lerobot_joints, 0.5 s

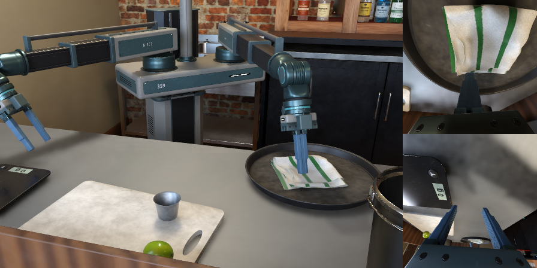R joints 69 125 125 31 -103 -111, 377 -687 988, 39 39 -84, -71 70 0, 60. L joints -21 167 185 -2 -67 5, 839 -131 968, 37 -11 -92, 29 96 0, 0. Torso joints 700. Camera 1455 -768 1407, -81 45 -38, 49 87 0
{"right_j1.pos": 69.0, "right_j2.pos": 125.3, "right_j3.pos": 125.3, "right_j4.pos": 30.9, "right_j5.pos": -102.7, "right_j6.pos": -110.7, "right_grip.pos": 75, "left_j1.pos": -21.2, "left_j2.pos": 167.4, "left_j3.pos": 184.5, "left_j4.pos": -1.7, "left_j5.pos": -67.5, "left_j6.pos": 4.9, "left_grip.pos": 0, "t1.pos": 699.7}

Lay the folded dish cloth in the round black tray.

{"right_j1.pos": 68.9, "right_j2.pos": 125.2, "right_j3.pos": 125.2, "right_j4.pos": 30.7, "right_j5.pos": -102.6, "right_j6.pos": -110.7, "right_grip.pos": 75, "left_j1.pos": -17.1, "left_j2.pos": 177.3, "left_j3.pos": 194.2, "left_j4.pos": 14.1, "left_j5.pos": -75.3, "left_j6.pos": -4.6, "left_grip.pos": 25, "t1.pos": 700.6}
